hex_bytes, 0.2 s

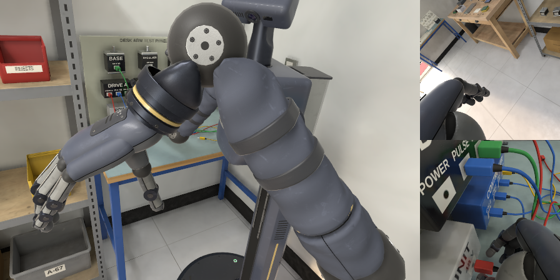R -316 596 1387, -41 77 49, 87 16 47, 15, tips 15 26 124, 15 68 126, 7 44 72, -10 40 65, -22 39 59. L -105 234 260, 0 100 0, 99 0 17, 96, tips 15 12 123, 21 -106 124, 4 -106 125, -13 -107 122, -28 -104 102. Base. Camera 666, 4 46 89, 100 -9 0

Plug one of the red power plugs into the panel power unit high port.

7FE7F1801800800800E327FB8258008027B97F48007F6815800800800800800800800800800800800800000800800800800800800800800800800800800800800800800800800
